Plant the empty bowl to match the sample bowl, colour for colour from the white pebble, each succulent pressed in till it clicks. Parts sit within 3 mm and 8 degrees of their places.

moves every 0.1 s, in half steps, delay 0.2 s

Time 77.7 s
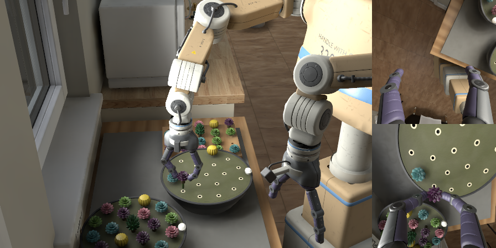C531 R493708522501600498595498470026t500480645i500522646e516614565 L552669439501600500455500589126t500575646i500426647e601580424

R503510503
R503504503
hold
hold
R503502503
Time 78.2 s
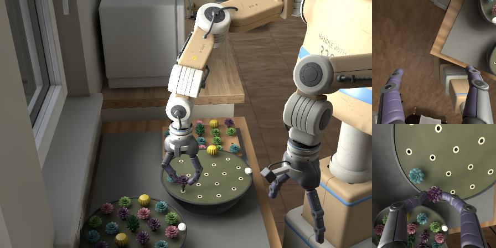C531 R493711522501600498595499470026t500480645i500522646e516616564 L552669439501600500455500589126t500575646i500426647e601580424

R504506501
R504510501
R503510503
R503508503
R503508503
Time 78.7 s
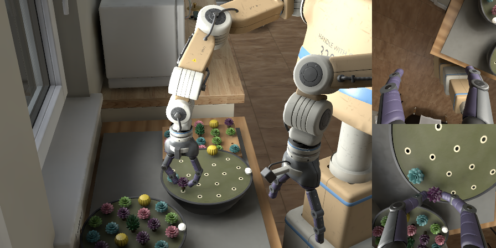C531 R493714522501600498595498470026t500480645i500522646e517618563 L552669439501600500455500589126t500575646i500426647e601580424

R503506503
R505506504
R505506504
R505506504
hold
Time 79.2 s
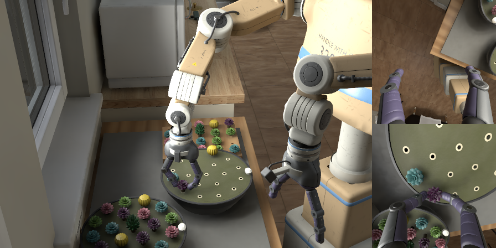C531 R492715522501600498595499470026t500480645i500522646e517619563 L552669439501600500455500589126t500575646i500426647e601580424

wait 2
R505504504
R505500504
R505498504
R505496504
hold
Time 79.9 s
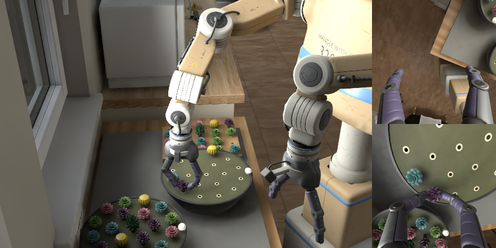C531 R492715522501600498595499470026t500480645i500522646e517619563 L552669439501600500455500589126t500575646i500426647e601580424

R505496504
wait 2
Rt500513495i500480493
Rt500501500i500499500
Rt500498500i500502500
Rt500497500i500504500
Rt500494500i500507500
Rt500493499
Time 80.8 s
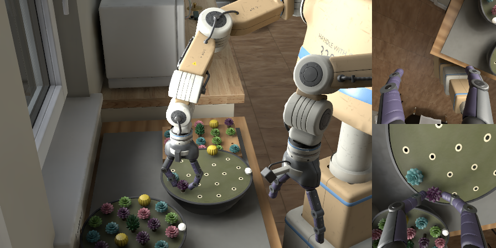C531 R493715522501600498595499470032t500476646i500524646e517618563 L552669439501600500455500589126t500575646i500426647e601580424

Rt500495500i500504500
Rt500498500i500501500
hold
hold
R503482503
R503466505
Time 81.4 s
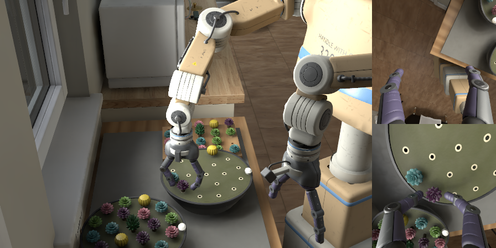C531 R493715522501600498595498470043t500469646i500530646e517618563 L552669439501600500455500589126t500575646i500426647e601580424

R503454509
R504450520500504500500
R503464549500508500500
R503486577500510500500
R502494591501514498500
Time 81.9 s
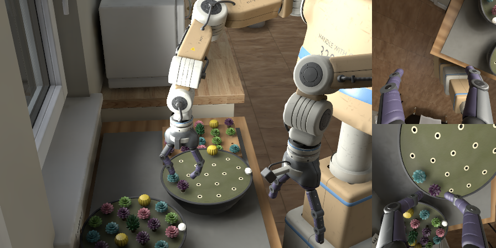C531 R493705527500600498594499467043t500470646i500530646e512611572 L553669439501600500455500589126t500575646i500426647e601580424

R502496597501516498500
R503498595501518498500
R505500596501520498500
R505500596500520500500
R503498595500522500500
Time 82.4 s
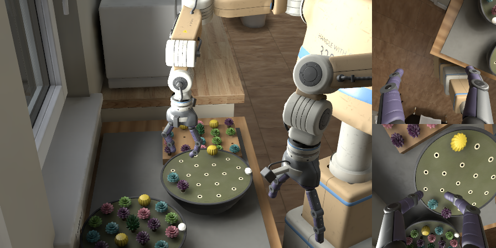C531 R493705552500600498588499452043t500470646i500530646e507611598 L552669439501600500455500589126t500575646i500426647e601580424

R502498593501524498500
R502498591501522498500e513494571
R502498593502522501500
R502496591500524500500
R504496592500524500500
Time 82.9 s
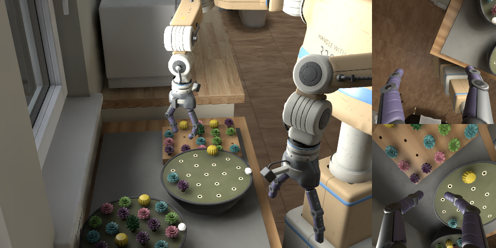C531 R493705581499600498574499433043t500470646i500530646e511610622 L552669439501600500455500589126t500575646i500426647e601581424

R503498595500522500500
R502498593500520500500
R504496592503520499500
R505496590502520501500
R502500591500518500500
